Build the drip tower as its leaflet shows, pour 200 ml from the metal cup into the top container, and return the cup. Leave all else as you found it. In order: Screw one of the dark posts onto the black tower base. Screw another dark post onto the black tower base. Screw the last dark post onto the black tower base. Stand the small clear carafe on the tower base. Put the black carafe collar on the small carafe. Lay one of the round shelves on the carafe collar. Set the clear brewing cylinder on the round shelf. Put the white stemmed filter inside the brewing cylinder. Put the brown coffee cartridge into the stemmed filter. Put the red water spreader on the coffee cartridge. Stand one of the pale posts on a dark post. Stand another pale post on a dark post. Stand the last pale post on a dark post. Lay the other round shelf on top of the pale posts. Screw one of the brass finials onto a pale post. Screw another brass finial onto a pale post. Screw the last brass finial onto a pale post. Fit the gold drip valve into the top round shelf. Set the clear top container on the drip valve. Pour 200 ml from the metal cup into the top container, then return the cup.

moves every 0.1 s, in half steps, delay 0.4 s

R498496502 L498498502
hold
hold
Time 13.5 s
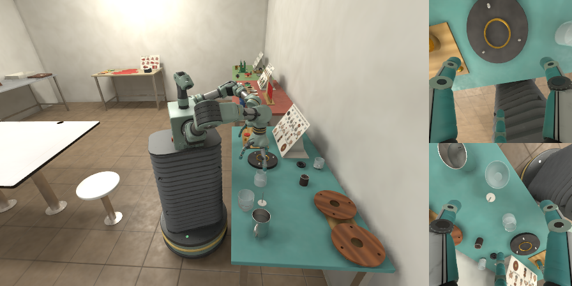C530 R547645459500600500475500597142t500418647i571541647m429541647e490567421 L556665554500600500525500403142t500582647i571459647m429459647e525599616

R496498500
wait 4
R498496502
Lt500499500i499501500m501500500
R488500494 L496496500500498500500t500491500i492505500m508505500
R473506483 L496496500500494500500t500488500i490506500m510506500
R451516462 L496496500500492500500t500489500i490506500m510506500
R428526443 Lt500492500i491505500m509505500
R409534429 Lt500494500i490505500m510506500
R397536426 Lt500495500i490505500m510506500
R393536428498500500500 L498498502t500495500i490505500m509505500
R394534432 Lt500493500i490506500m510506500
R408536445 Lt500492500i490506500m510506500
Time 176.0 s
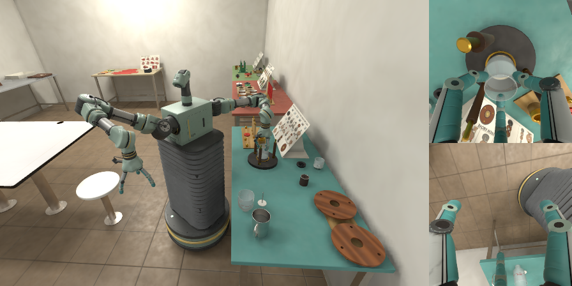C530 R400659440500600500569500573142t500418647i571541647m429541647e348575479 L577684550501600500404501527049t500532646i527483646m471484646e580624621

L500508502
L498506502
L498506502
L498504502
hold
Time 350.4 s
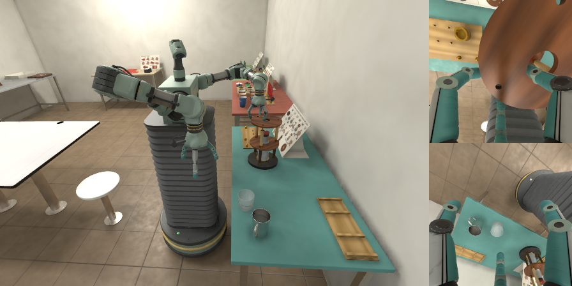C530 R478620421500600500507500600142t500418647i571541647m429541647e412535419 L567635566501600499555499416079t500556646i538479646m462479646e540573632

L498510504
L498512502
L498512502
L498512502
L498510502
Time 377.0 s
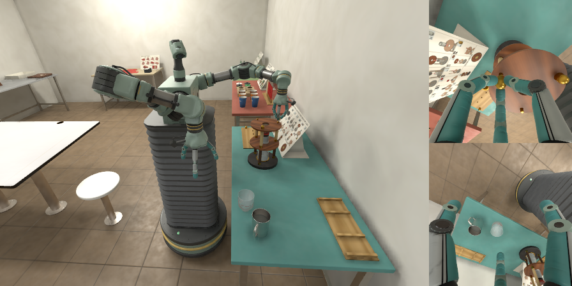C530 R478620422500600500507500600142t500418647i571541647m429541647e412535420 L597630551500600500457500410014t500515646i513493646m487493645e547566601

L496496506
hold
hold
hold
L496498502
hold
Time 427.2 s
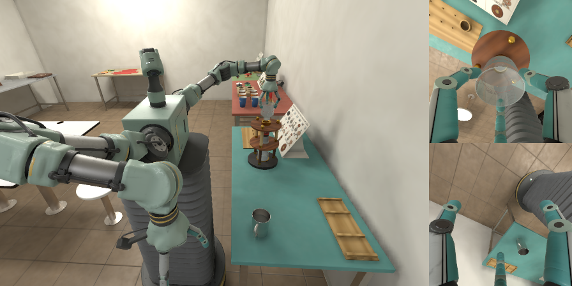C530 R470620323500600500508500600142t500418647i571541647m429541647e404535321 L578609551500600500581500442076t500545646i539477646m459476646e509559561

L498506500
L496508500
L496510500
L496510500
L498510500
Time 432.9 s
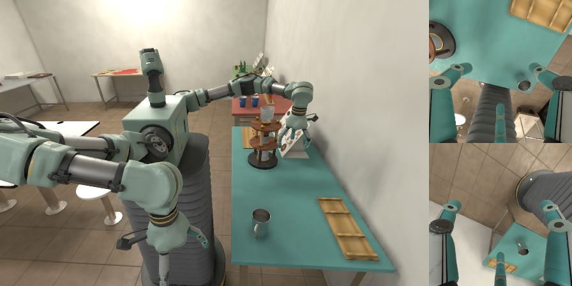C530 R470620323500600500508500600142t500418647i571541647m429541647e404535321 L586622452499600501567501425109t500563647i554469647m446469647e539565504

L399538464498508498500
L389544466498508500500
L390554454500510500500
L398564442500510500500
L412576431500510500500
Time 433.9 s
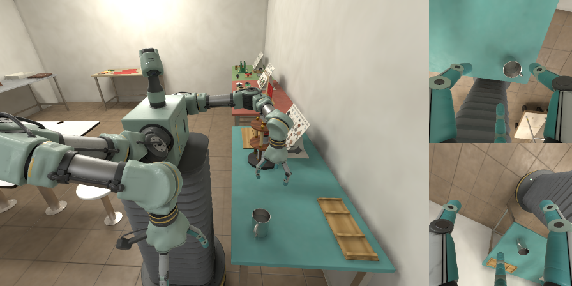C530 R470620323500600500508500600142t500418647i571541647m429541647e404535321 L557640421501600501556500417109t500563647i554469647m446469647e541578489

L483598485e485578479
L492572492e488556486
L496542498e494528490
L496520502500500500500e496516494
hold
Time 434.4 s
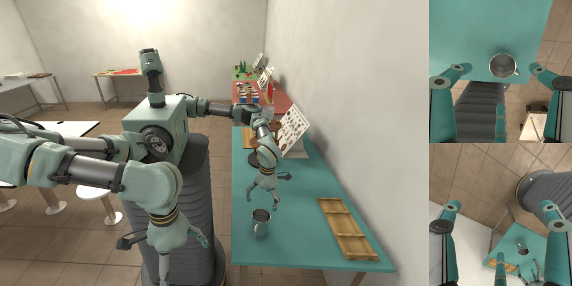C530 R470620323500600500508500600142t500418647i571541647m429541647e404536321 L546662409500600500550500413110t500563647i554469647m446469647e539594478

hold
hold
hold
hold
hold
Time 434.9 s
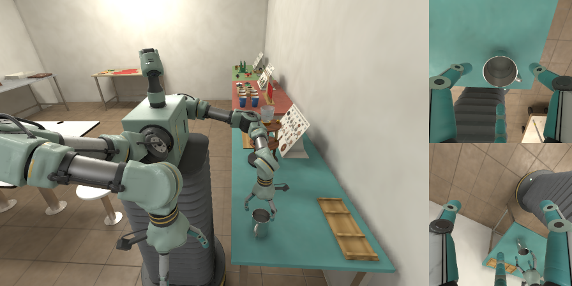C530 R470620323500600500508500600142t500418647i571541647m429541647e404535321 L545675408500600500548500412110t500563647i554469647m446469647e538602477

L500496504
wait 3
L498510502
L498524502
L498538502
L498544502
L500546502
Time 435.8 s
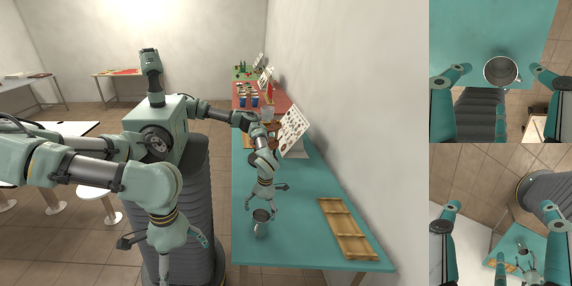C530 R470620323500600500508500600142t500418647i571541647m429541647e404535321 L545674408500600500548500412110t500563647i554469647m446469647e538602477

L498550502
L498552502
L498554502
L498550502
L498544502
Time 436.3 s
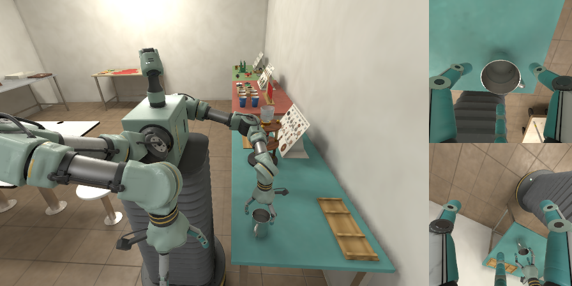C530 R470620323500600500508500600142t500418647i571541647m429541647e404535321 L545681408500600500548500412110t500563647i554469647m446469647e536606476

L498534502
L498528502
L498516502
hold
hold
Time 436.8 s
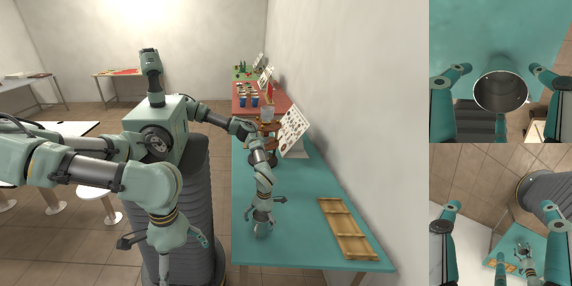C530 R470620323500600500508500600142t500418647i571541647m429541647e404535321 L545693408500600500548500412110t500563647i554469647m446469647e534614475

hold
Lt500487500i493504500m507504500
Lt500484500i489506500m511506500
Lm511506500
Lt500495500i490506500m510506500
Li490506500m510506500
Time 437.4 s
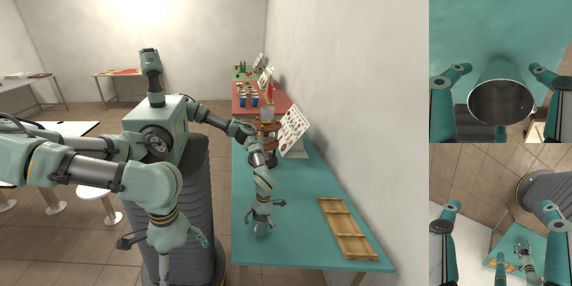C530 R470620323500600500508500600142t500418647i571541647m429541647e404535321 L545697408500600500548500412110t500563647i554469647m446469647e533616474

Lt500499500i490506500m510506500
Lt500493500i496503500m504503500
Lt500498500i497502500m503502500
Lt500490498i486508497m514508497
Lt500481495i474515491m526515491
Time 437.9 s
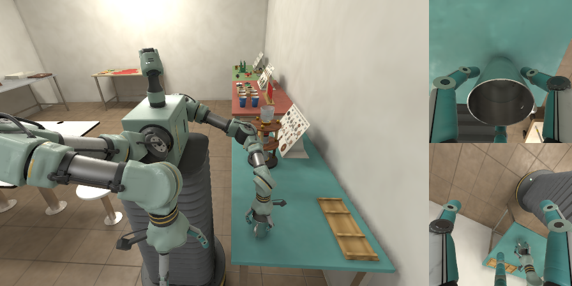C530 R470620323500600500508500600142t500418647i571541647m429541647e404535321 L545697408500600500548500412079t500548647i541476647m459476647e533616474

Lt500475493i467519486m533519486
Li468518487
Lm532518487
hold
hold
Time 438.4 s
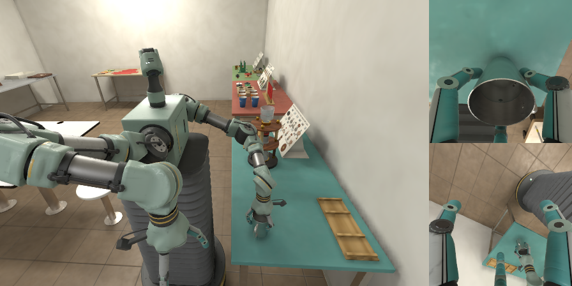C530 R470620323500600500508500600142t500418647i571541647m429541647e404535321 L545697408500600500548500412072t500545646i538479647m463479647e533616474

hold
hold
L498494500
hold
hold
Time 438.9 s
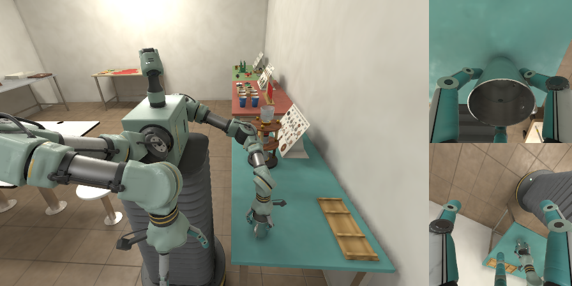C530 R470620323500600500508500600142t500418647i571541647m429541647e404535321 L545697408500600500548500412071t500544646i537479646m463479646e533616474

L498480504
L500464508
L507446524
L513438542
L522430561500502500500
L527428573
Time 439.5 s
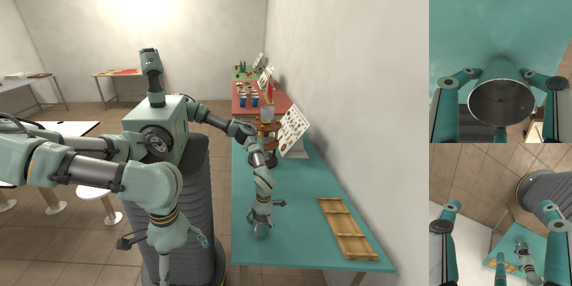C530 R470620323500600500508500600142t500418647i571541647m429541647e404535321 L545697408500600500548500412071t500544646i537479646m463479646e533616474

L529428579
L529432581
L531436583500502500500
L531438587
L531444589
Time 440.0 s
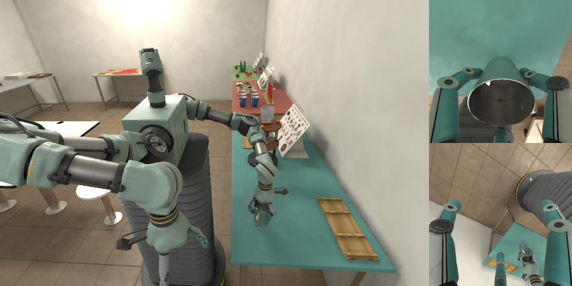C530 R470620323500600500508500600142t500418647i571541647m429541647e404535321 L547687415500600500548500412071t500544646i537479646m463479646e538608484

L531448591
L531452593500502500500
L531454595i468517488e493472578
L531452595
L529450593
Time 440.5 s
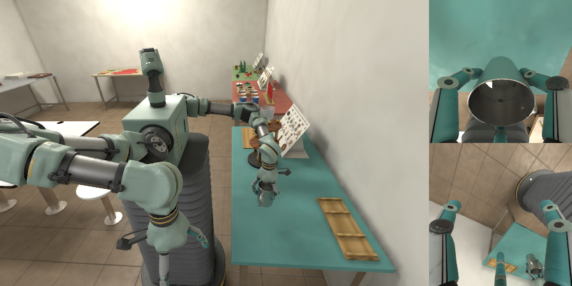C530 R470620323500600500508500600142t500418647i571541647m429541647e404535321 L555673433501600500547500412070t500544646i537479646m463479646e540597501

L529444591500502500500
L527440587
L527438587
L527436585
L527436585
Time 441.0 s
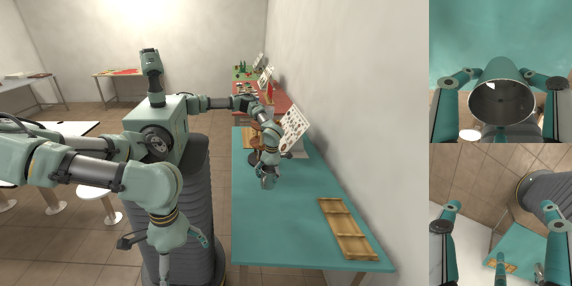C530 R470620323500600500508500600142t500418647i571541647m429541647e404535321 L562664453500600500546500411070t500544646i537479646m463479646e539591518

L527434585500502500500
L527434585
L527434585
L527434583
L527434583502502500500
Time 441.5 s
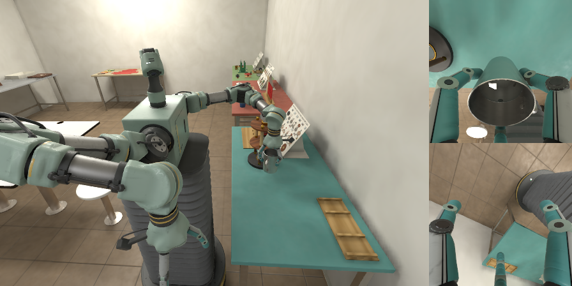C530 R470620323500600500508500600142t500418647i571541647m429541647e404535321 L568652471501600500545500411070t500544646i537479646m463479646e534582532

L527434583
L527434583
L527434583
L527434583500502500500
L527434583
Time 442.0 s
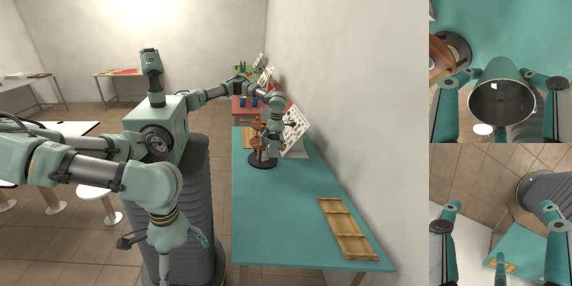C530 R470620323500600500508500600142t500418647i571541647m429541647e404535321 L574639488500600500544500410070t500544646i537479646m463479646e528573542

L527434585
L527434585
L527434583
L525440579500502500500
L523446573
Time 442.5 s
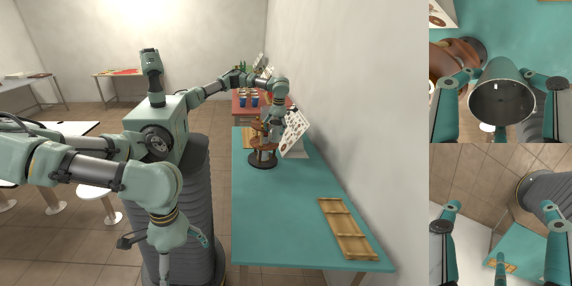C530 R470620323500600500508500600142t500418647i571541647m429541647e404535321 L580626505500600500543500409070t500544646i537479646m463479646e523566548

L520460559
L514474546
L507486526
hold
L498494504i467516488
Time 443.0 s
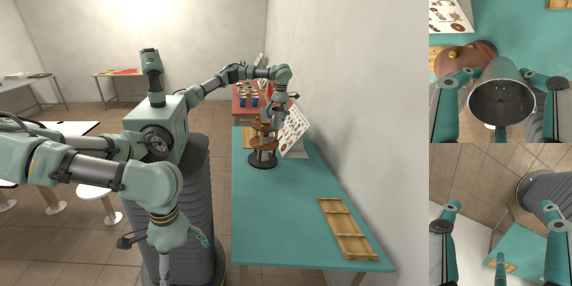C530 R470620323500600500508500600142t500418647i571541647m429541647e404535321 L586614522500600500542500409070t500544646i537479646m463479646e520559549

hold
hold
hold
hold
hold
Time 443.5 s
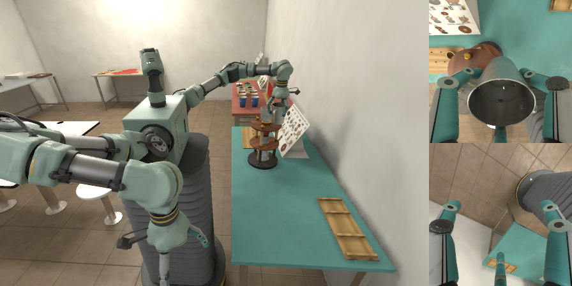C530 R470620323500600500508500600142t500418647i571541647m429541647e404535321 L588612528500600500542500409070t500544646i537479646m463479646e520558549

L496496498
hold
hold
hold
L496494502494500496500
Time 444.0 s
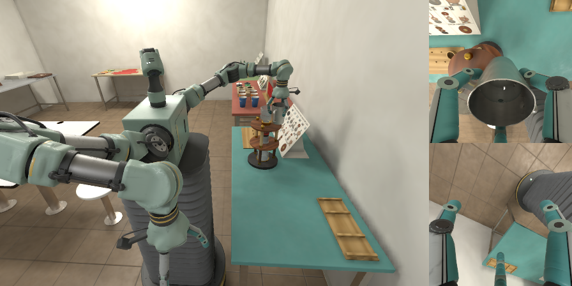C530 R470620323500600500508500600142t500418647i571541647m429541647e404535321 L588612529500600500542500409070t500544646i537478646m463479646e520558549

L494492504490500494500
L494490506484500493500
L492488506482500491500
L492488510478500489500i468517488m533517488
L490486510474500487500
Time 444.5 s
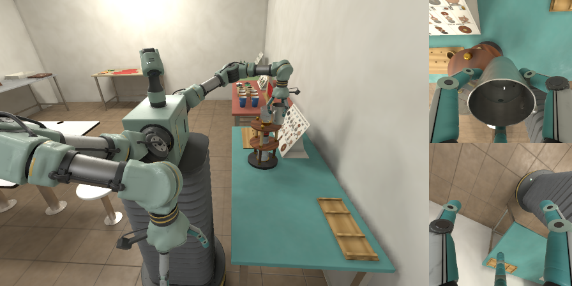C530 R470620323500600500508500600142t500418647i571541647m429541647e404535321 L588612528500600500542499409070t500544646i537478646m463479646e520558549

L490486512469500485500
L491484514467500485500
L491484516465500485500
L491482516465500485500
L491484516465500485500
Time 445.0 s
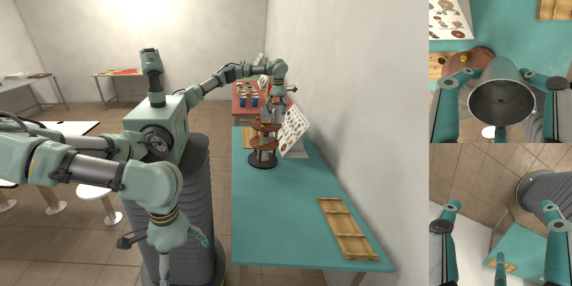C530 R470620323500600500508500600142t500418647i571541647m429541647e404535321 L588611529507599486541484410070t500544646i537478646m463478646e516561556

L489484516465500485500
L489484516465500485500
L489482516467500485500
L490486512467500485500t500473493i466520486m534520486
L492490510467500485500
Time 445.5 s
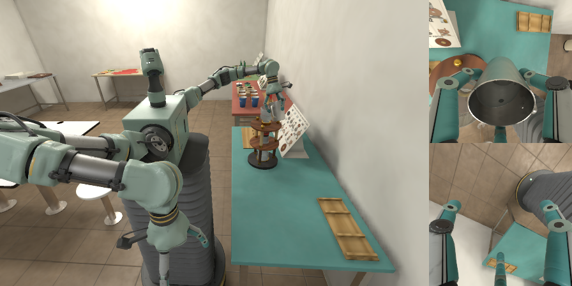C530 R470620323500600500508500600142t500418647i571541647m429541647e404535321 L587608532517591463538459417070t500544646i537478646m463478646e508568565

L494494504474500487500
L496494502480500491500
L496494500486500493500
L496496500488500494500
L496496500490500494500
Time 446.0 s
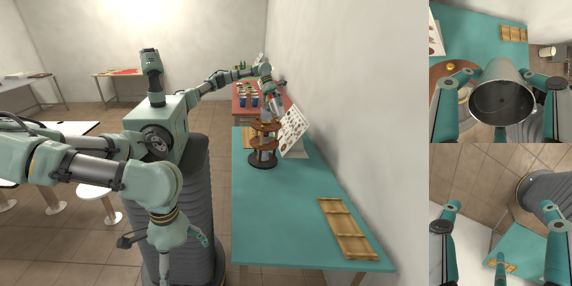C530 R470620323500600500508500600142t500418647i571541647m429541647e404535321 L585606534526578443532437429070t500543646i537478646m463478646e501575572

L496494500490500494500
L496494500490500494500
L496494500490500496500
L496494500490500496500
L496494500490500494500
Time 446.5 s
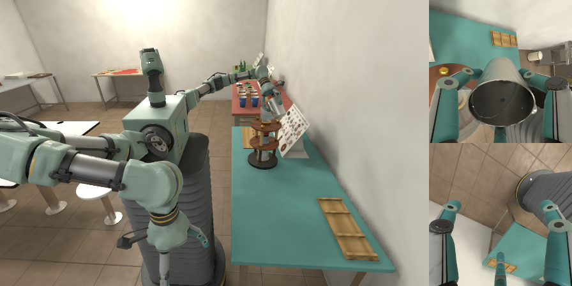C530 R470620323500600500508500600142t500418647i571541647m429541647e404535321 L585606534531569434528427438070t500543646i537478646m463478646e498578574

L496496500488500494500
L496496500488500494500
L496494500488500494500
L496494500490500494500
L496494500490500494500
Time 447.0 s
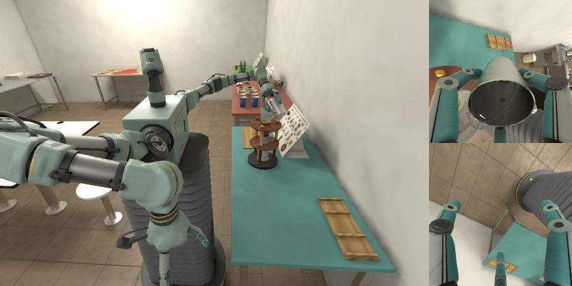C530 R470620323500600500508500600142t500418647i571541647m429541647e404535321 L585605534533563429526422443070t500543646i537478646m463478646e496580575

L496494502490500496500
L496494502490500496500
L496492502490500496500
L496494500490500494500
L496494500488500494500
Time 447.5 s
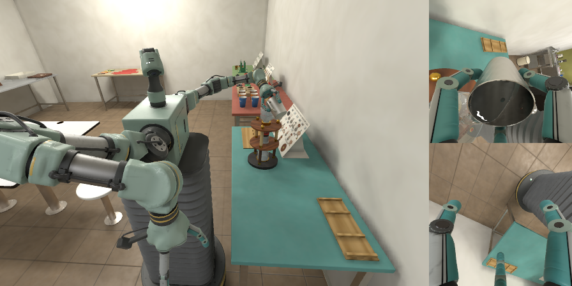C530 R470620323500600500508500600142t500418647i571541647m429541647e404535321 L585605534535556425523417449070t500543646i537478646m463478646e495582576

L496494500488500494500
L496494500490500494500
L496494500490500494500
L496494500490500494500
L496494500490500496500
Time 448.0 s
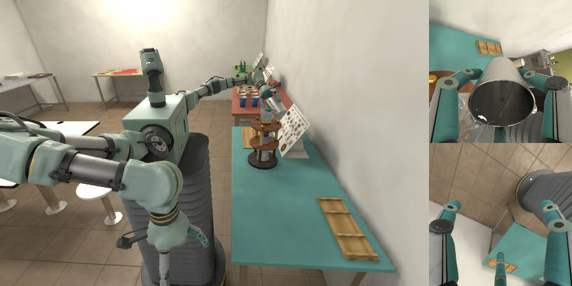C530 R470620323500600500508500600142t500418647i571541647m429541647e404535321 L585605535536550421521413455070t500543646i537478646m463478646e494584577

L496494502490500496500
L496494502490500494500
L496496502488500494500
L496496502488500494500
L496494502490500494500
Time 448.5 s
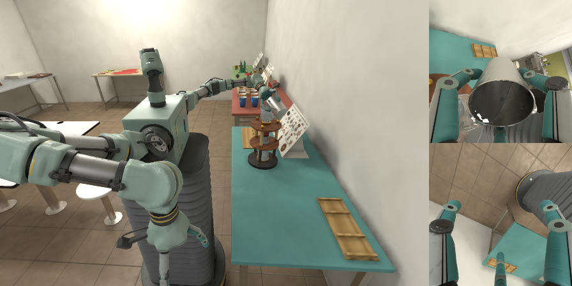C530 R470620323500600500508500600142t500418647i571541647m429541647e404535321 L585604535538542418517409461070t500543646i537478646m463478646e492586578

L496494502490500494500
L496494500490500496500
hold
L496494498496500498500
hold
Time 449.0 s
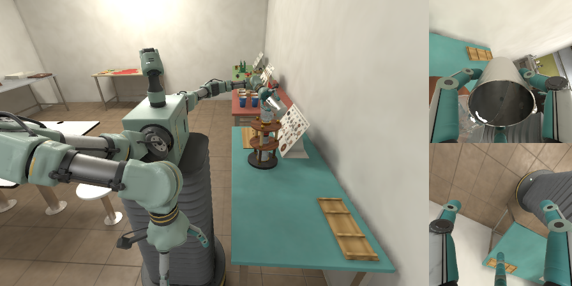C530 R470620323500600500508500600142t500418647i571541647m429541647e404535321 L585604535539534415514406469070t500543646i537478646m463478646e492588578

hold
hold
hold
hold
hold
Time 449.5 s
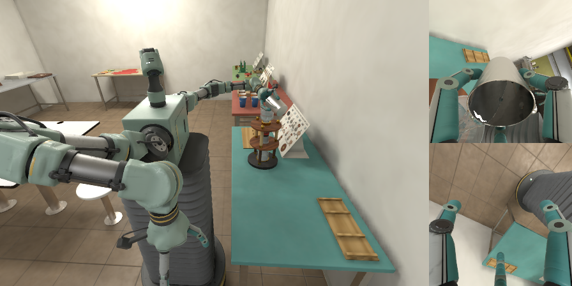C530 R470620323500600500508500600142t500418647i571541647m429541647e404535321 L585603536540529413512404474070t500543646i537478646m463478646e491589578

hold
hold
hold
hold
hold
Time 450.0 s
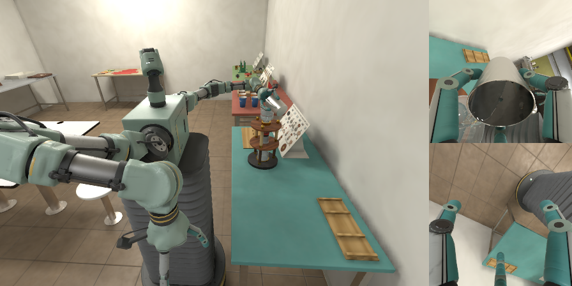C530 R470620323500600500508500600142t500418647i571541647m429541647e404535321 L585603536540529413512404474070t500543646i537478646m463478646e491589578

hold
hold
hold
hold
hold
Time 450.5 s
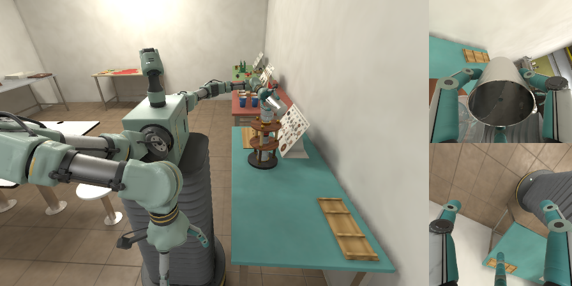C530 R470620323500600500508500600142t500418647i571541647m429541647e404535321 L585603536540529413512404474070t500543646i537478646m463478646e491589578

L496496498502500500500
L498498496512500506500
L500500494524500511500
L500500492535500517500
L500500490539500517500
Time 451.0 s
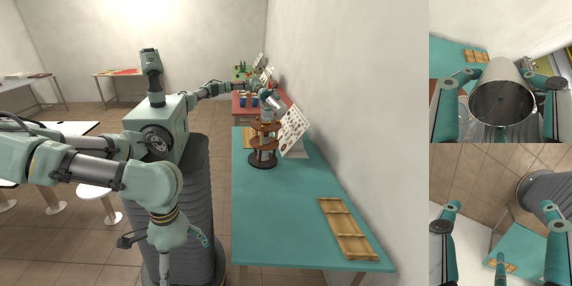C530 R470620323500600500508500600142t500418647i571541647m429541647e404535321 L585603536540529413512404474070t500543646i537478646m463478646e491589578

L500498492541500519500
L500498492541500517500
L500496494541500519500
L500496496541500517500
L500494496541500517500
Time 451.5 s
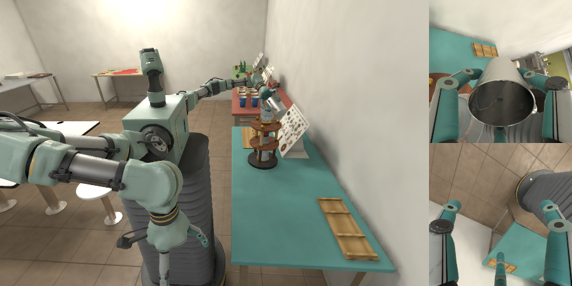C530 R470620323500600500508500600142t500418647i571541647m429541647e404535321 L585605535537546419519411458070t500543646i537478646m463478646e493585577

L500496496541500517500
L502500490541500519500
L503504484541500519500
L505508480539498519500
L505508478539500517500
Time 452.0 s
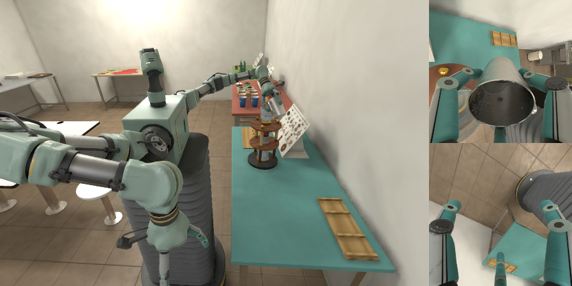C530 R470620323500600500508500600142t500418647i571541647m429541647e404535321 L585606534529572437529430435070t500543646i537478646m463478646e499578574

L505508480541500517500
L505508482541500517500
L505508484541500519500
L505508484541500519500
L505508484541500519500
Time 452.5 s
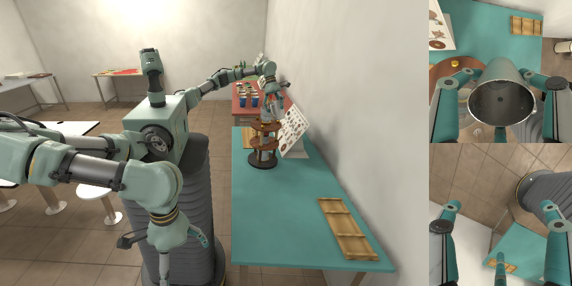C530 R470620323500600500508500600142t500418647i571541647m429541647e404535321 L586608532519589458537454419070t500544646i537478646m463478646e507570566

L504506486539500517500
L502502490526500511500
L498498496
hold
hold
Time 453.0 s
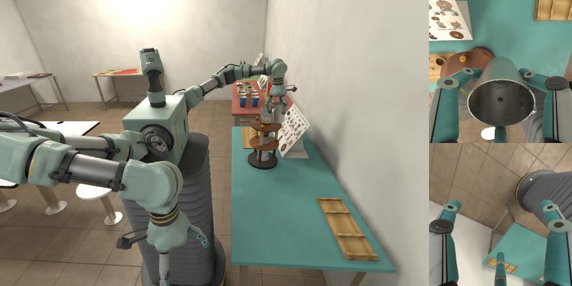C530 R470620323500600500508500600142t500418647i571541647m429541647e404535321 L588611529506599488541487410070t500544646i537478646m463478646e517562555

L496496502500500500500
hold
hold
L494502486
L487510470
